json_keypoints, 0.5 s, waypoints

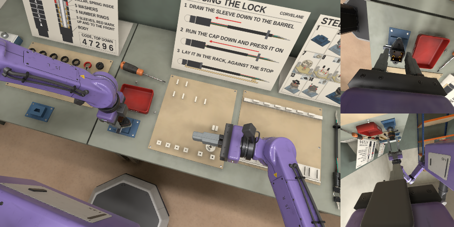R 397 -231 186, -8 97 -21, -100 -8 0, 0. L 396 41 87, 0 0 -100, 100 7 0, 45. Base. Camera 218 -217 787, 34 13 -93, 34 -94 0
{"right": {"points": [406.3, -348.3, 211.1, 407.0, -230.6, 185.8, 387.1, -232.1, 185.7]}, "left": {"points": [396.8, 41.7, 207.2, 428.8, 43.8, 87.1, 364.0, 39.2, 87.3]}, "base": [0.0, 0.0, 0.000]}

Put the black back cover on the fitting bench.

{"right": {"points": [406.3, -348.2, 211.2, 407.0, -230.5, 185.8, 387.1, -232.1, 185.8]}, "left": {"points": [396.9, 41.4, 210.5, 416.8, 42.6, 90.4, 376.3, 39.7, 90.6]}, "base": [0.1, 0.1, 0.000]}
